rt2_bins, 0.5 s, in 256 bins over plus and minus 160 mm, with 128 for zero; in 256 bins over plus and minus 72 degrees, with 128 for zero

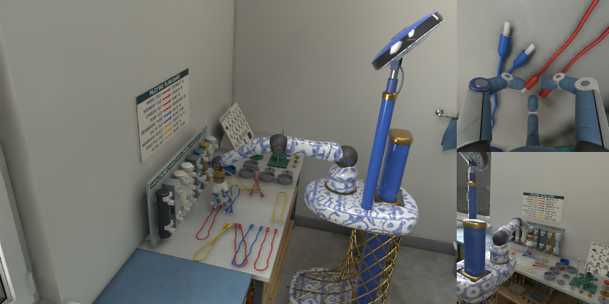R 660 110 21, -5 -3 -100, 99 10 -5, 29, tips 0 -22 133, 20 11 133, -19 11 132. Base. Camera 150 1779 1158, 25 -87 -43, -96 -28 2

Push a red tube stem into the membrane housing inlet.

0 129 129 121 128 128 128 203 128 128 128 128 128 128 128 128 128 128 128 128
